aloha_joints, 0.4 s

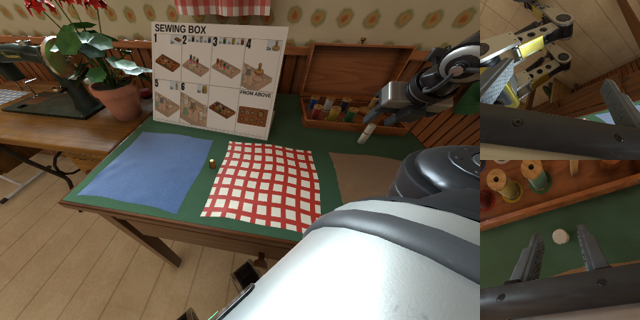R joints 75 139 -73 129 -99 65 45, 201 -578 864, 35 -39 -85, -75 -66 0, 42. L joints 69 118 -51 134 133 -94 -81, 191 334 893, -8 -36 -93, 97 -23 0, 110. Torso joints 231. Base. Head -35 46. Camera 106 -46 1105, 57 -40 -72, -57 -82 0
[1.201, 2.068, -0.885, 2.338, 2.328, -1.643, -1.414, 1.00, 1.310, 2.425, -1.272, 2.244, -1.720, 1.129, 0.783, 0.39, 0.231, 0.000, 0.000, 0.000, -0.612, 0.803]

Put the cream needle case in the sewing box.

[1.201, 2.068, -0.885, 2.338, 2.328, -1.643, -1.414, 1.00, 1.317, 2.401, -1.356, 2.245, -1.794, 1.079, 0.819, 0.36, 0.231, 0.000, 0.000, 0.000, -0.612, 0.803]
